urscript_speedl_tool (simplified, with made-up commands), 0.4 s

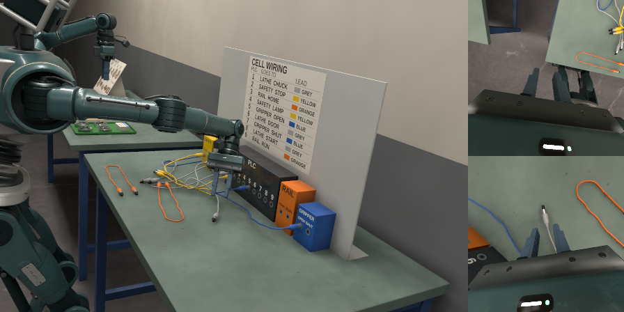R 14 502 1231, -8 87 -49, -98 1 17, 28. L -483 259 1717, 0 100 0, 47 0 -88, 28. Base. Camera 572, 3 29 96, 99 -11 0

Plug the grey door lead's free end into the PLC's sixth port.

right: speedl(in_tool([0.015, -0.001, 0.108, 0.02, 0.00, -0.03]), a=5)
right: rq_move(189)
left: speedl(in_tool([0.000, 0.000, 0.000, 0.00, 0.00, 0.00]), a=5)
left: rq_move(190)
set_base([0.000, 0.000, 0.000])
